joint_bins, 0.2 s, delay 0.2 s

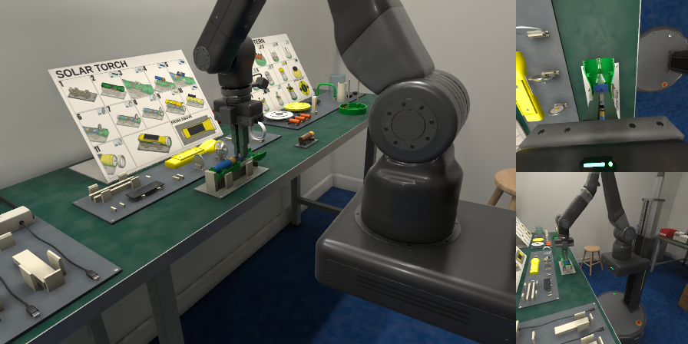R joints 2 35 105 0 40 -88, 458 -83 65, 0 0 -100, -100 7 0, 7. Torso joints 436. Base. Camera -31 561 370, 52 -75 -41, -83 -55 -5

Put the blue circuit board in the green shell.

128 128 129 128 127 128 11 128 128 128 128
